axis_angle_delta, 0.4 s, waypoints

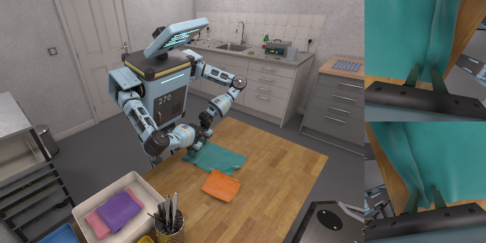R 261 -9 773, -10 -1 -99, 98 15 -10, 32. L 225 141 772, -12 -2 -99, -98 -15 12, 32. Base. Camera 917 -710 1651, -61 58 -54, 71 70 -4

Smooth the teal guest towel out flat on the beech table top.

right position: -1.0 -0.1 1.4; rotation: 0.13 -0.99 0.00 6.8; gripper: 3.8
left position: -0.6 -0.2 1.5; rotation: 0.19 -0.98 -0.04 6.5; gripper: 3.8
base: 0.0 0.0 0.0
